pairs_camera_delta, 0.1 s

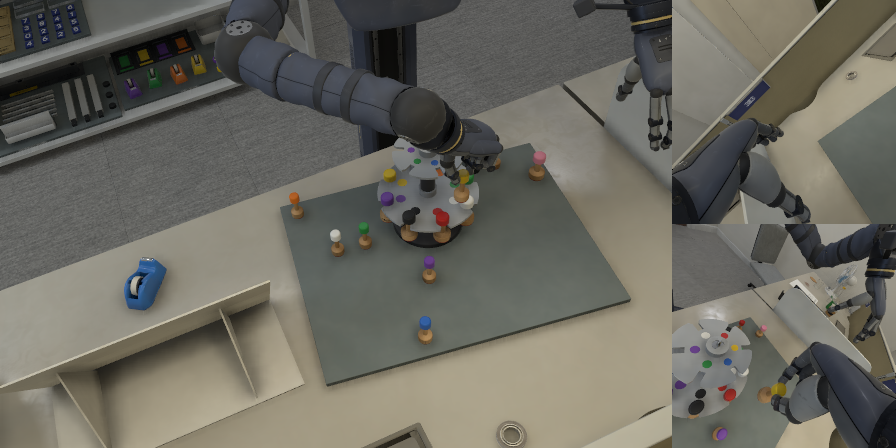R 205 -83 1056, 10 62 78, 82 -50 29, 7, tips 15 31 124, 16 60 125, 7 45 63, -10 43 55, -22 42 51. L 479 -167 1036, 10 63 77, -21 -74 63, 96, tips 15 12 123, 21 -106 124, 4 -106 125, -13 -107 122, -28 -104 102. Camera 1045, -10 -63 -77

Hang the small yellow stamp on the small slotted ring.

R: position x=+36 y=-23 z=+26 rotation rx=-0.3 ry=+0.2 rz=+0.0 grip=-7 thumb thumb_x=+2 thumb_y=+14 thumb_z=-4 index index_x=+2 index_y=-14 index_z=-5 middle middle_x=+0 middle_y=-1 middle_z=+0 ring ring_x=+0 ring_y=-1 ring_z=+0 little little_x=+1 little_y=-1 little_z=+0 | L: position x=+0 y=-1 z=+0
